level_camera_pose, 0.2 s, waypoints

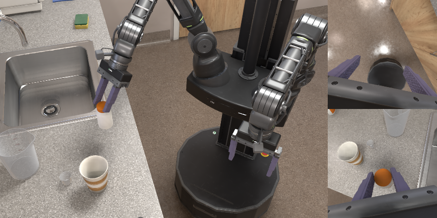R -207 878 869, -40 83 -39, -70 0 71, 42. L 264 913 655, 0 100 0, -87 0 49, 110. Camera 1071, 0 72 70, 100 0 0
R448719467460583461430500571042 L566728414500600500413500549110

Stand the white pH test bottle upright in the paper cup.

R448718466460583461430500571032
